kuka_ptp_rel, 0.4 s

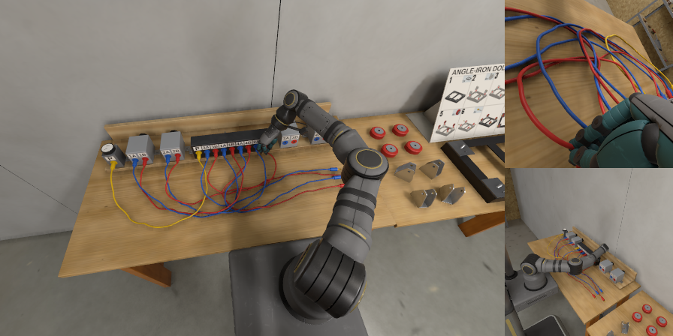R joints 45 88 84 67 -51 82 -98, 534 13 906, 12 0 -99, -40 92 -5, 0, tips 16 36 103, 21 45 106, 5 48 104. Torso joints 593. Base. Head -9 55. Camera 6 147 1555, 57 -9 -82, -15 -99 0

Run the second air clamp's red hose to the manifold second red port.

PTP_REL {A1 3.09, A2 -0.74, A3 -0.11, A4 5.59, A5 0.36, A6 -0.83, A7 1.63}
SET_thumb({thumb_x -4.1, thumb_y -28.5, thumb_z 17.7})
SET_index({index_x 6.1, index_y 22.4, index_z 9.2})
SET_middle({middle_x 1.0, middle_y 17.5, middle_z 8.2})
SET_base({forward 0.5, left 0.0, turn_left -0.01})
